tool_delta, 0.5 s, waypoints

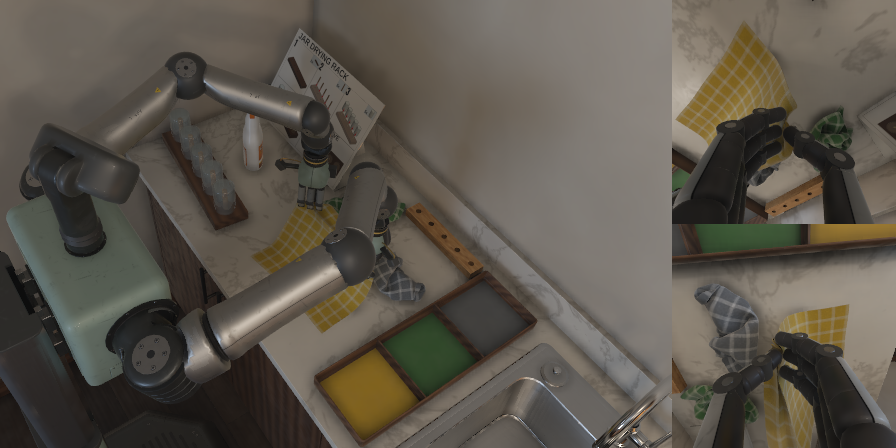R 171 1276 944, -2 100 -1, -81 -2 -58, 0, tips 0 -12 145, 23 0 145, 0 6 148, -23 0 146. L 33 1250 1129, 0 100 0, 16 0 99, 0, tips 0 8 143, 23 -7 146, 0 -10 146, -23 -8 146. Base. Camera 2320, 6 76 64, 100 -8 0

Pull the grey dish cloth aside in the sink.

R501505433500501500500t500507497i500500500m500492497r500499499 L501499435500500500501t500498499i500500500m500503499r500501500 B500500500
